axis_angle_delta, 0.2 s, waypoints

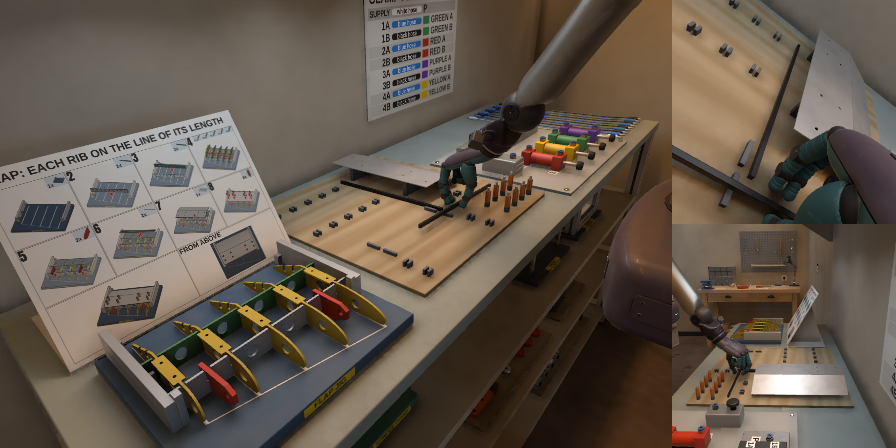R 515 -221 30, 1 3 -100, 100 -8 0, 18, tips 15 30 125, 24 63 126, 6 63 125, -10 41 65, -21 39 59. Base. Camera 76 590 444, 63 -62 -46, -72 -69 -7

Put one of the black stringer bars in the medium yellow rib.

position: 0.0 -0.4 -0.1; rotation: 0.51 -0.47 0.72 0.7; thumb: 0.0 0.0 0.0; index: 0.0 0.0 0.0; middle: 0.0 0.1 0.0; ring: 0.0 -0.1 0.0; little: 0.0 -0.1 0.0
base: 0.0 0.0 0.0
